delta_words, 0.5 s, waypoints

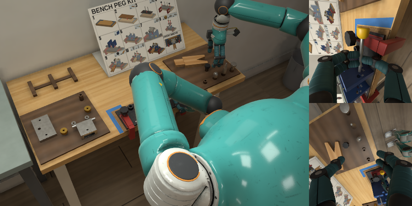R 267 792 949, 1 100 0, 17 0 -98, 76, tips 0 -47 146, 12 46 147, -12 46 147. L 102 891 807, -49 57 66, 30 82 -48, 2, tips 0 11 129, 12 -9 130, -12 -9 130. Base. Camera 934, 2 75 66, 100 -3 0

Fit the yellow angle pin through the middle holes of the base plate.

R right 0 open 1t500500500i500500500 L left 12 down 1 near 4 tipnear 1 ccw 3 tipleft 2 close 2t500492495i500507496m500507496 B500500500
